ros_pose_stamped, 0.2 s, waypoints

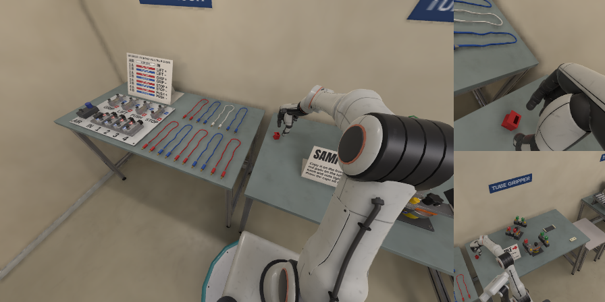R 735 144 81, 0 0 -100, 88 47 0, 31, tips 21 30 176, 22 103 178, 9 62 106, -14 57 94, -30 55 85. Base. Camera 14 186 643, 61 25 -76, 38 -93 0
pose: {position: {x: 0.7347, y: 0.1436, z: 0.0810}, orientation: {x: -0.516, y: -0.856, z: 0.000, w: 0.003}}
gripper: {position: 0.0310}
thumb: {thumb_x: 0.0209, thumb_y: 0.0300, thumb_z: 0.1764}
index: {index_x: 0.0217, index_y: 0.1031, index_z: 0.1780}
middle: {middle_x: 0.0091, middle_y: 0.0615, middle_z: 0.1056}
ring: {ring_x: -0.0140, ring_y: 0.0568, ring_z: 0.0940}
little: {little_x: -0.0301, little_y: 0.0554, little_z: 0.0845}
base: {forward: 0.0000, left: 0.0000, turn_left: 0.000}

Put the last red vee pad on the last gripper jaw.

pose: {position: {x: 0.7369, y: 0.1479, z: 0.0755}, orientation: {x: -0.511, y: -0.860, z: -0.001, w: 0.002}}
gripper: {position: 0.0307}
thumb: {thumb_x: 0.0210, thumb_y: 0.0298, thumb_z: 0.1764}
index: {index_x: 0.0215, index_y: 0.1030, index_z: 0.1777}
middle: {middle_x: 0.0091, middle_y: 0.0614, middle_z: 0.1049}
ring: {ring_x: -0.0140, ring_y: 0.0568, ring_z: 0.0938}
little: {little_x: -0.0306, little_y: 0.0557, little_z: 0.0843}
